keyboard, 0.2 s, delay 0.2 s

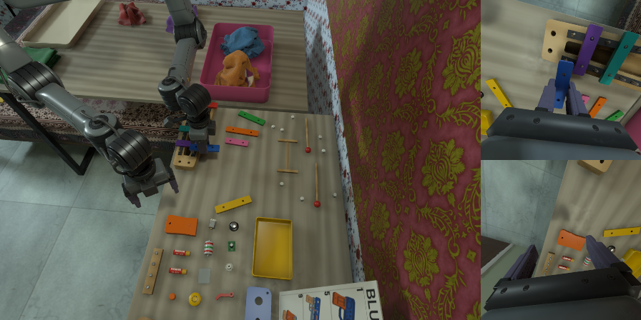R -231 673 331, 0 100 0, 91 0 41, 94. L -123 733 536, 1 100 0, 7 0 100, 24. Base. Camera 1618, 0 84 55, 100 0 0

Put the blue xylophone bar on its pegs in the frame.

L> a18 f1 w24 e1 x24
